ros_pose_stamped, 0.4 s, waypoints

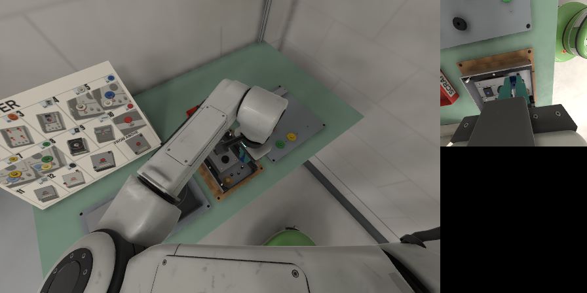R 606 -18 70, 0 0 -100, -100 1 0, 13. Base. Head -34 64. Camera 493 160 541, 36 -25 -90, -57 -82 0
pose: {position: {x: 0.6056, y: -0.0183, z: 0.0704}, orientation: {x: 0.703, y: -0.711, z: -0.002, w: 0.002}}
gripper: {position: 0.0126}
base: {forward: 0.0000, left: 0.0000, turn_left: 0.000}
head: {pan: -0.602, tilt: 1.119}

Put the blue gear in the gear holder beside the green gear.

pose: {position: {x: 0.6268, y: -0.1328, z: 0.0662}, orientation: {x: 0.702, y: -0.712, z: -0.001, w: 0.001}}
gripper: {position: 0.0084}
